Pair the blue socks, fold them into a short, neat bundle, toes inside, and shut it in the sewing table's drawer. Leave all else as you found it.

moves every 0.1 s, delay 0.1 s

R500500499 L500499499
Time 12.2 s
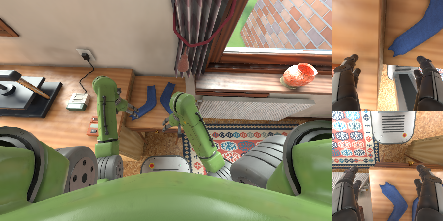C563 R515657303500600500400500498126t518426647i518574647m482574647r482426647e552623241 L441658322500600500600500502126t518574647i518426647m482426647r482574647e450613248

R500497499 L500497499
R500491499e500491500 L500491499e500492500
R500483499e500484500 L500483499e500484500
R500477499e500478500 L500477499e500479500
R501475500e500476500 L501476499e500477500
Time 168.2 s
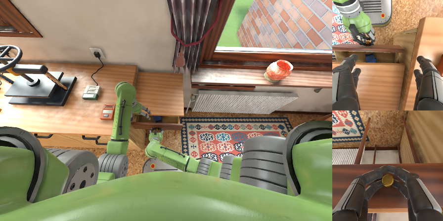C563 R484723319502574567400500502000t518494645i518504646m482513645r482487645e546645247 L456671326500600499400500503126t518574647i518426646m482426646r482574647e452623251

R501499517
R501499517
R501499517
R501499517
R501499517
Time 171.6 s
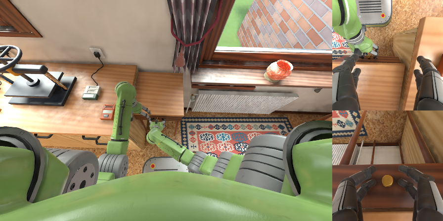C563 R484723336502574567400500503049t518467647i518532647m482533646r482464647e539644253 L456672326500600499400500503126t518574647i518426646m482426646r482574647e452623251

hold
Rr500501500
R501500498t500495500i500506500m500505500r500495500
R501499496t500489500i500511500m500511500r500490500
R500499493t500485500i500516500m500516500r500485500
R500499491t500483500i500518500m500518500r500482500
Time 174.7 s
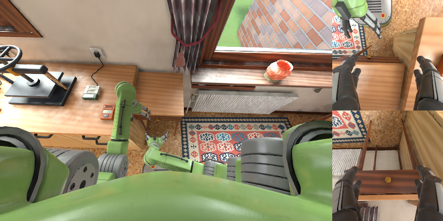C563 R484715307502574567400500503126t518426647i518574647m482574647r482426647e553644245 L456671326500600499400500503126t518574647i518426646m482426646r482574647e452623251

done
